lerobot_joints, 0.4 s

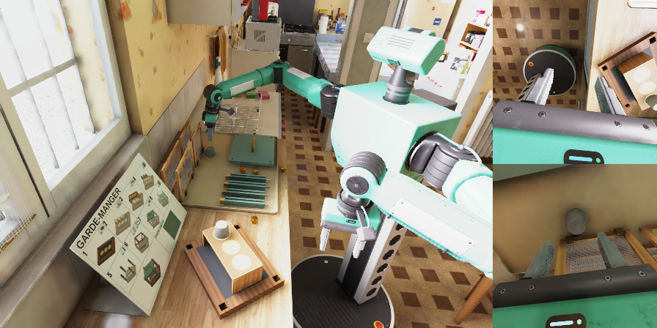R joints 74 91 -81 101 -94 80 41, 467 -613 123, 6 -4 -100, 50 87 0, 66. L joints 97 62 -77 118 -78 105 -72, 484 301 298, 0 -1 -100, 77 -64 0, 63. Torso joints 730. Base. Camera 896 624 837, -37 -74 -56, -90 43 4
{"right_j1.pos": 74.0, "right_j2.pos": 90.5, "right_j3.pos": -81.3, "right_j4.pos": 100.8, "right_j5.pos": -94.2, "right_j6.pos": 79.8, "right_j7.pos": 40.9, "right_grip.pos": 60, "left_j1.pos": 96.8, "left_j2.pos": 61.9, "left_j3.pos": -77.3, "left_j4.pos": 117.7, "left_j5.pos": -77.9, "left_j6.pos": 104.7, "left_j7.pos": -71.7, "left_grip.pos": 57, "t1.pos": 729.8, "forward.pos": 0.0, "left.pos": 0.0, "turn_left.pos": 0.0}

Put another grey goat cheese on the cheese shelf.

{"right_j1.pos": 72.5, "right_j2.pos": 89.5, "right_j3.pos": -82.2, "right_j4.pos": 100.0, "right_j5.pos": -95.0, "right_j6.pos": 77.9, "right_j7.pos": 41.7, "right_grip.pos": 60, "left_j1.pos": 96.8, "left_j2.pos": 61.9, "left_j3.pos": -77.3, "left_j4.pos": 117.7, "left_j5.pos": -77.9, "left_j6.pos": 104.7, "left_j7.pos": -71.7, "left_grip.pos": 57, "t1.pos": 729.8, "forward.pos": 0.0, "left.pos": 0.1, "turn_left.pos": 0.0}
